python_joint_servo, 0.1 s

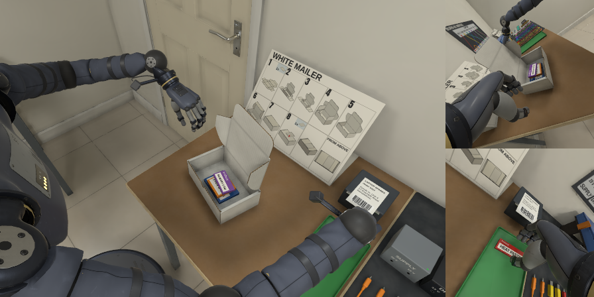R joints 50 32 -26 53 47 -60 -12, 710 -386 858, 0 0 -100, 99 15 0, 41, tips 15 19 124, 21 75 125, 4 75 125, -12 75 121, -28 77 109. L joints 45 47 -46 99 93 -62 -40, 525 143 934, 6 -20 -98, -28 94 -21, 40, tips 15 -19 125, 21 -74 125, 4 -74 125, -13 -75 122, -27 -77 109. Torso joints 704. Base. Camera 245 -478 1569, 37 55 -75, 84 -55 1
right.servo_j([0.872, 0.561, -0.446, 0.927, 0.815, -1.044, -0.201])
right.gripper.move(0.041)
right.move_thumb(0.015, 0.019, 0.124)
right.move_index(0.021, 0.075, 0.125)
right.move_middle(0.004, 0.075, 0.125)
right.move_ring(-0.012, 0.075, 0.121)
right.move_little(-0.028, 0.077, 0.109)
left.servo_j([0.794, 0.824, -0.802, 1.733, 1.620, -1.086, -0.705])
left.gripper.move(0.040)
left.move_thumb(0.015, -0.019, 0.125)
left.move_index(0.021, -0.074, 0.125)
left.move_middle(0.004, -0.074, 0.125)
left.move_ring(-0.013, -0.075, 0.122)
left.move_little(-0.027, -0.077, 0.109)
torso.move(0.704)
base.move(0.000, 0.000, 0.000)

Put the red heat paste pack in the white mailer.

right.servo_j([0.861, 0.530, -0.447, 0.849, 0.816, -0.975, -0.242])
right.gripper.move(0.042)
left.move_thumb(0.015, -0.019, 0.124)
left.move_ring(-0.013, -0.076, 0.122)
left.move_little(-0.028, -0.077, 0.109)
